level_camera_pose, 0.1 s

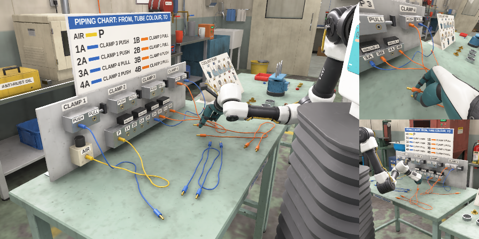R 95 468 1084, -47 88 5, 11 0 99, 1, tips 15 36 124, 16 57 125, 7 45 62, -10 43 56, -22 42 51. Base. Camera 528, 0 38 92, 100 -1 0
R524617521453588505511500599001t500500500i500500500m500500500r500500500l500500500 B500500500

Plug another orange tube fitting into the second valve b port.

R519613523454588509520501598000t501511496i501488496r500499500l501500500
